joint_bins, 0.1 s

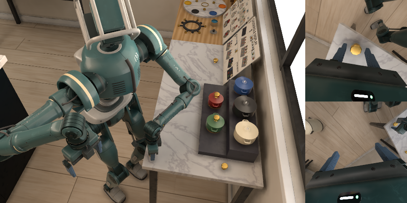R joints 44 93 -11 126 -67 115 -140, 275 -381 379, 0 0 -100, 0 100 0, 110. L joints 54 8 -93 100 54 -88 140, 299 -48 21, 0 0 -100, -73 69 0, 56. Torso joints 457. Base. Camera 737 -598 1216, -41 52 -75, 78 63 1

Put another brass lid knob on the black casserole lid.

128 128 128 128 128 128 128 255 128 128 128 128 128 128 128 41 128 128 128 128
